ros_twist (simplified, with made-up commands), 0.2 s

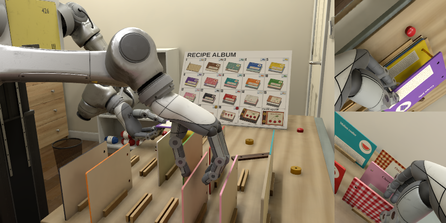R 771 -337 958, 0 0 -100, 100 9 0, 24, tips 15 31 134, 25 71 136, 6 71 136, -11 71 131. L 559 9 924, 100 1 3, -3 -6 100, 0, tips 17 -42 134, 25 -57 136, 6 -56 134, -11 -53 131. Base. Camera 912 -821 1198, -36 90 -25, 93 36 -4

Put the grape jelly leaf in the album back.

right_twist: {linear: {x: 0.001, y: -0.002, z: -0.015}, angular: {x: 0.00, y: 0.00, z: 0.00}}
right_gripper: {position: 0.024}
right_thumb: {thumb_x: 0.000, thumb_y: 0.000, thumb_z: 0.000}
right_index: {index_x: 0.000, index_y: 0.000, index_z: 0.000}
right_middle: {middle_x: 0.000, middle_y: 0.000, middle_z: 0.000}
right_ring: {ring_x: 0.000, ring_y: 0.000, ring_z: 0.000}
left_twist: {linear: {x: -0.001, y: 0.001, z: -0.003}, angular: {x: 0.01, y: -0.01, z: 0.01}}
left_gripper: {position: 0.001}
left_thumb: {thumb_x: 0.000, thumb_y: 0.000, thumb_z: 0.000}
left_index: {index_x: 0.000, index_y: 0.000, index_z: 0.000}
left_middle: {middle_x: 0.000, middle_y: 0.000, middle_z: 0.000}
left_ring: {ring_x: 0.000, ring_y: 0.000, ring_z: 0.000}
cmd_vel: {linear: {x: 0.000, y: 0.000}, angular: {z: 0.00}}
